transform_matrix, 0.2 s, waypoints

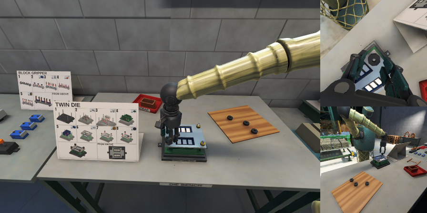R 561 -49 153, 0 0 -100, 86 51 0, 48. Base. Camera 137 -1 659, 79 -1 -62, -1 -100 0
matrix: -0.509 0.861 0.001 0.561 0.861 0.509 0.001 -0.049 0.000 0.002 -1.000 0.153; gripper: 0.048
base: 0.000 0.000 0.000

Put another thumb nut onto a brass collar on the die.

matrix: -0.579 0.815 -0.004 0.571 0.815 0.579 -0.003 -0.067 0.000 -0.005 -1.000 0.172
